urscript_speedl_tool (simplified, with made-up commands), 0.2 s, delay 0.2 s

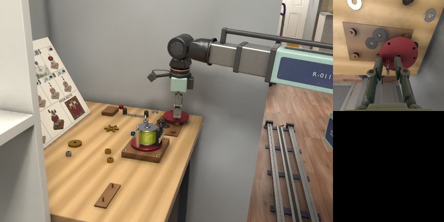R 57 417 1065, 1 100 8, 9 -8 99, 26. Base. Camera 466, 2 36 93, 100 -4 0

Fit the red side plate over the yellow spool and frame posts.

speedl(in_tool([0.000, 0.000, 0.000, 0.00, 0.00, 0.00]), a=5)
rq_move(255)
set_base([0.000, 0.000, 0.00])
